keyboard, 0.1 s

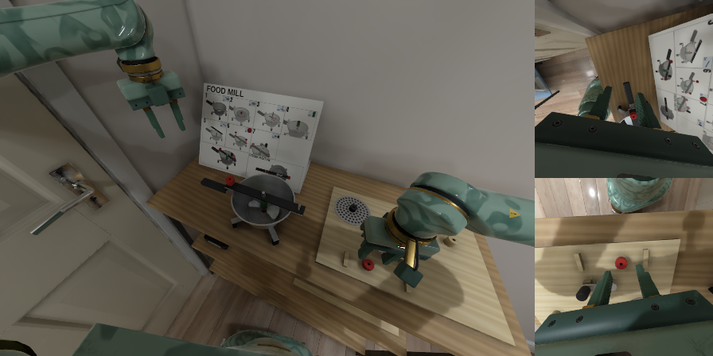R 246 422 151, 0 100 0, -97 0 24, 42. L -247 245 406, 1 100 0, 77 0 63, 42. Base. Camera 493, 0 73 69, 100 0 0

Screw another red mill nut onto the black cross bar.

R> d1 f6 s1
